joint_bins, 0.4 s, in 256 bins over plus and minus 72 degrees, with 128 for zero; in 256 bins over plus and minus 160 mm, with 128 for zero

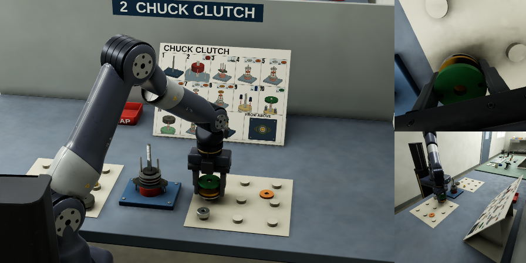R joints 43 43 84 0 53 -37, 410 -326 28, 0 0 -100, -11 -99 0, 59. Torso joints 491. Base. Camera -1091 -385 1012, 88 5 -47, 6 -100 0

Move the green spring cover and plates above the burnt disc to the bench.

128 130 128 128 126 128 172 128 128 128 128
